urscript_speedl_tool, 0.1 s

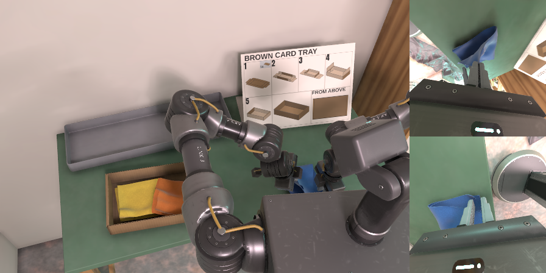R 374 1183 670, -2 100 5, 26 5 -96, 16. L 267 1108 682, 42 85 32, 19 -43 88, 2. Base. Camera 1203, -2 79 61, 100 2 0

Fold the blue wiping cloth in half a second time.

speedl(in_tool([0.000, 0.000, 0.000, 0.00, 0.00, 0.00]), a=5) # right
rq_move(218) # right
speedl(in_tool([0.000, 0.000, 0.000, 0.00, 0.00, 0.00]), a=5) # left
rq_move(255) # left
set_base([0.000, 0.000, 0.00])
